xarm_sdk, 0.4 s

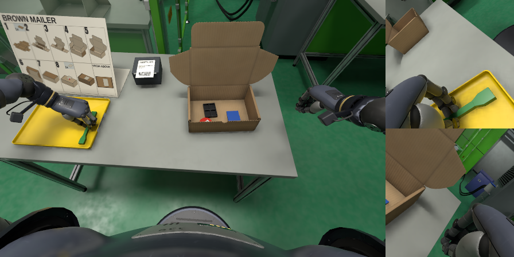R 496 -332 936, 24 5 -97, 94 23 25, 0, tips 14 45 123, 20 52 125, 4 50 125, -13 51 121, -28 53 109. L 457 442 819, -1 0 -100, -4 100 0, 5, tips 15 -37 124, 24 -57 125, 6 -58 125, -10 -41 56, -22 -41 51. Camera 118 4 1387, 52 3 -85, 6 -100 0
right.set_servo_cartesian([495.9, -332.0, 936.1, 165.7, 0.5, 103.7])
right.set_gripper_position(0)
right.move_thumb(13.9, 44.7, 123.2)
right.move_index(20.5, 52.0, 125.4)
right.move_middle(4.0, 50.3, 124.6)
right.move_ring(-12.6, 51.1, 121.5)
right.move_little(-27.5, 53.2, 109.3)
left.set_servo_cartesian([457.0, 442.0, 818.7, 179.7, -0.4, -177.5])
left.set_gripper_position(44)
left.move_thumb(14.9, -37.4, 124.3)
left.move_index(24.0, -57.1, 125.4)
left.move_middle(6.4, -57.6, 124.9)
left.move_ring(-10.3, -41.4, 56.5)
left.move_little(-21.6, -41.2, 51.3)

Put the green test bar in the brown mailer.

right.set_servo_cartesian([496.1, -332.1, 936.0, 165.7, 0.5, 103.7])
right.move_thumb(17.0, 58.6, 117.4)
right.move_index(19.8, 43.2, 121.8)
right.move_middle(4.3, 47.4, 123.2)
right.move_ring(-12.6, 51.4, 121.5)
right.move_little(-27.5, 53.5, 109.3)
left.set_servo_cartesian([457.1, 442.1, 831.2, 179.7, -0.4, -177.5])
left.set_gripper_position(0)
left.move_thumb(16.9, -55.0, 117.6)
left.move_index(22.2, -48.4, 122.3)
left.move_middle(5.4, -50.7, 121.1)
left.move_ring(-10.4, -42.5, 55.9)
left.move_little(-21.6, -42.2, 50.4)
